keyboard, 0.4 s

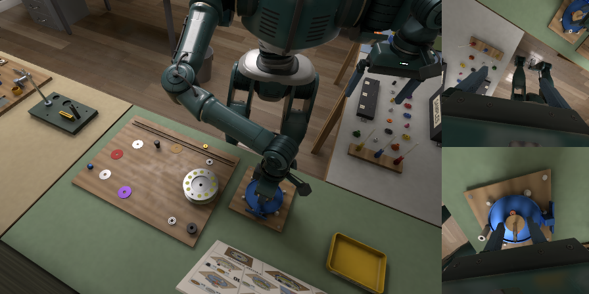R 141 646 301, 0 100 0, -44 0 -90, 47. L 390 405 456, 0 100 0, -98 0 19, 110. Base. Camera 681, 2 81 58, 100 -2 0

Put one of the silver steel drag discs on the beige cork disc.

R> a23 r24 w11
